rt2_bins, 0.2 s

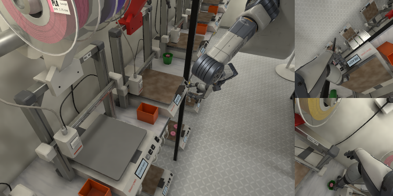R 528 -52 346, 0 0 -100, 100 0 0, 96, tips 15 -12 123, 21 106 124, 4 106 125, -13 107 122, -28 104 102. L 260 172 23, 95 -9 -29, 30 1 95, 31, tips 15 -24 124, 23 -70 126, 6 -70 125, -10 -40 66, -21 -39 59. Camera 111 978 682, 33 -67 -67, -91 -42 -2

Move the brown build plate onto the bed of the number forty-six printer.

0 128 128 128 128 128 128 0 128 128 128 128 128 128 128 128 128 128 128 128 128 128 128 140 126 123 130 128 128 207 129 118 126 128 134 126 128 132 126 128 128 126 128 128 127
